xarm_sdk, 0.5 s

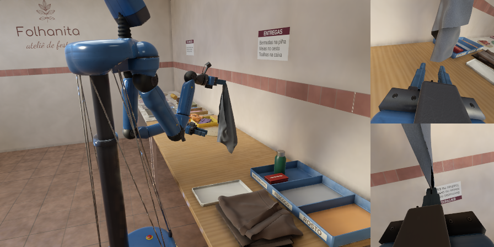R 586 34 514, 97 14 -21, -15 99 0, 2. L 508 150 170, 76 -61 -23, -63 -78 0, 35. Base. Camera -116 -1397 720, 29 92 -28, 95 -31 -4
right.set_servo_cartesian([586.0, 33.9, 514.2, 178.8, 78.0, -172.7])
right.set_gripper_position(17)
left.set_servo_cartesian([508.0, 149.6, 169.9, 179.2, -77.0, -38.3])
left.set_gripper_position(314)
base.move(0.0, 0.0, 0.0)

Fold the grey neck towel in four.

right.set_gripper_position(3)
base.move(0.0, -0.1, 0.0)
